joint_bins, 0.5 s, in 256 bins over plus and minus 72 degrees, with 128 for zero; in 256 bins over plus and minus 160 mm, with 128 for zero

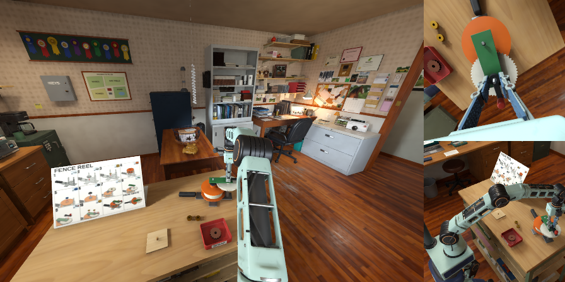R joints 31 48 12 59 -9 74 95, 603 -273 154, 0 0 -100, 90 -43 0, 27. Torso joints 330. Camera 4 98 683, 84 -37 -39, -40 -92 0

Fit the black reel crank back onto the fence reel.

128 128 128 129 128 127 128 72 128
